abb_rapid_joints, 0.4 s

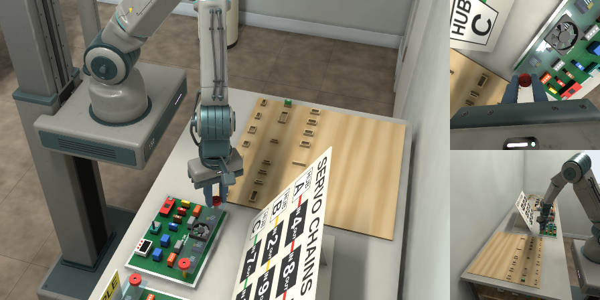R joints -5 34 -47 124 40 39 -21, 395 -231 913, 0 0 -100, -77 -64 0, 23. Torso joints 538. Base. Camera 652 -1046 1835, -21 71 -67, 96 28 0
MoveAbsJ [-4.5,33.6,-47.4,124.1,40.4,39.1,-20.9], vmax, fine, tool0;
g_MoveTo 22.8;
Set_torso [537.5];
Set_base [0.0,0.0,0.0];

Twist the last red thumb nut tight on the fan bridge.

MoveAbsJ [-11.5,39.0,-57.2,124.2,49.7,44.2,15.2], vmax, fine, tool0;
g_MoveTo 0.4;
Set_torso [536.7];
